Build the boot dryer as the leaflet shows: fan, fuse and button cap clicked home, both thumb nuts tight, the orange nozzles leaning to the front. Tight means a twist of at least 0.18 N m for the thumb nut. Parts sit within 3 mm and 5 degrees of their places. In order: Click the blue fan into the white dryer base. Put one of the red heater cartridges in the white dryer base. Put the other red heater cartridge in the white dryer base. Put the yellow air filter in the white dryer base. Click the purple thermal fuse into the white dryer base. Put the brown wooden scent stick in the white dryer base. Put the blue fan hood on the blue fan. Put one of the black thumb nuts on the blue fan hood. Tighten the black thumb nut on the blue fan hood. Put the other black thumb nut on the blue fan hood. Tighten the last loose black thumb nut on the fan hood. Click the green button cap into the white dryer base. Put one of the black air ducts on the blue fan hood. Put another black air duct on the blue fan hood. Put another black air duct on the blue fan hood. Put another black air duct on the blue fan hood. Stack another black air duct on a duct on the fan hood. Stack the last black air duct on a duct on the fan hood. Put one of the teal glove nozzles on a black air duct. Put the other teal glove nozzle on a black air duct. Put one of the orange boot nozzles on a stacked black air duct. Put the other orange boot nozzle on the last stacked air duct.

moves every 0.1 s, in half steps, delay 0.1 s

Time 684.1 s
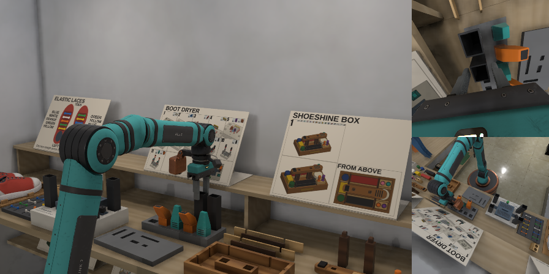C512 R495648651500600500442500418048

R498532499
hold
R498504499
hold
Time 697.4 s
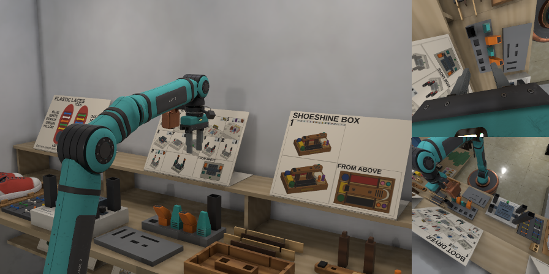C512 R493603648499600500442499418048

R556552475
R542554480501500498500
R534558485
R526560486
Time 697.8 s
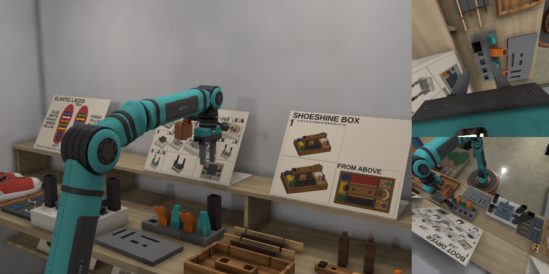C512 R503613645499600500442500418048

R520564490
R516564490
R509566491
R505566494
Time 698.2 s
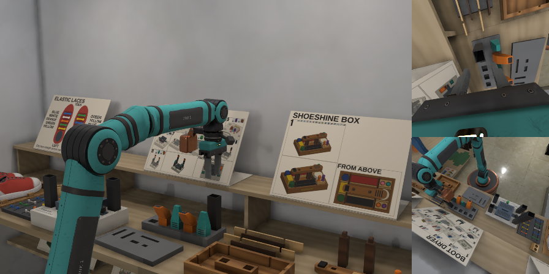C512 R506627643499600500442500418048

R503564495
R501564498
R499566497
R496566498
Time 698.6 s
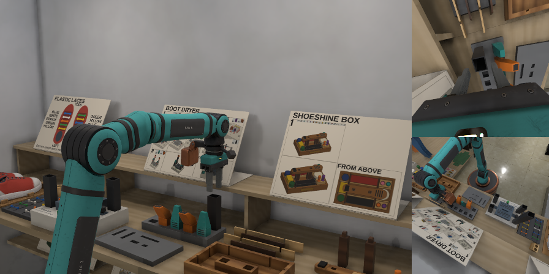C512 R507637643499600500442500418048

R496566498
R496562498
R496550498
R498534499
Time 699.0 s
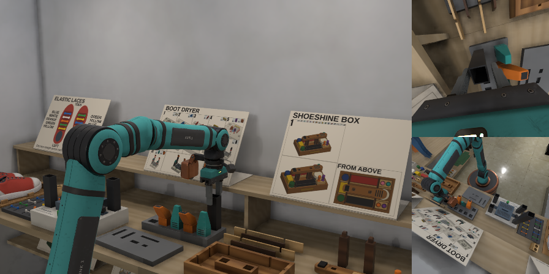C512 R507649643499600500442500418048

R498516499
hold
hold
hold
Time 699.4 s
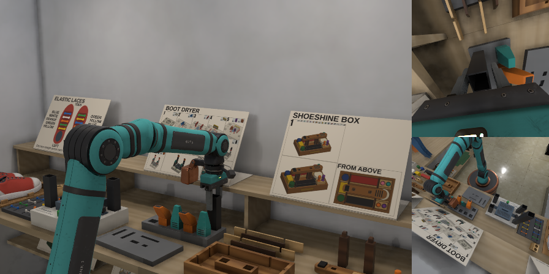C512 R507651643499600500442500418048

hold
hold
R494498499
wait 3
R498496499
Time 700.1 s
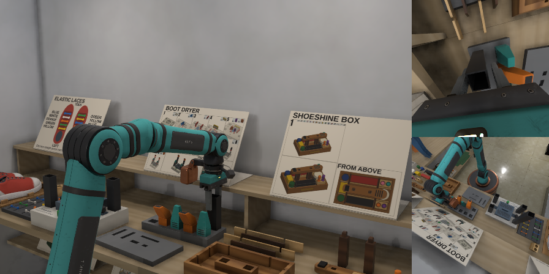C512 R506651643499600500442500418048

hold
R498496499500500500460
R498498499500500500460
R499498502500500500464
hold
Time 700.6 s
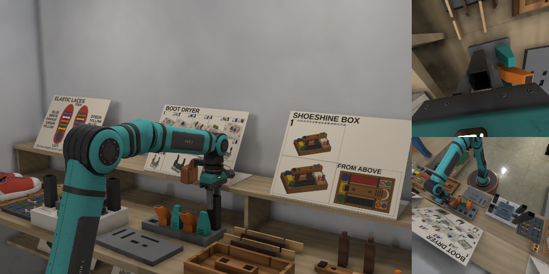C512 R506651643499600500442500418033

hold
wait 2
R498490499
R498480499
R499468497
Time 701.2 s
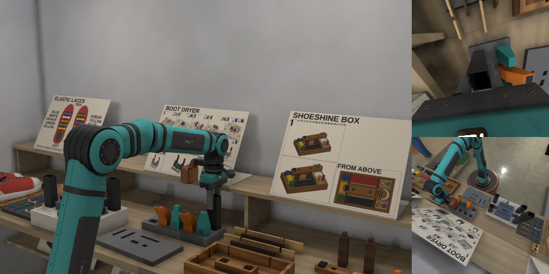C512 R506651643499600500442500418033

R499460497
R499452497
R498442499
R498424499
